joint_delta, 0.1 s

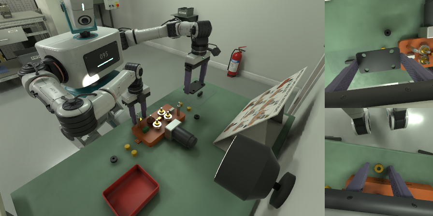R joints 90 19 -92 119 -91 88 -63, 317 -29 16, 0 -1 -100, 29 96 -1, 52. L joints 101 32 -85 81 -83 102 34, 522 175 146, 0 0 -100, -29 -96 0, 111. Torso joints 241. Base. Camera 692 -508 575, -35 69 -64, 89 45 -1

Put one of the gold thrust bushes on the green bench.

R510500512501516509500500 L500500500500500500500490 B500500500
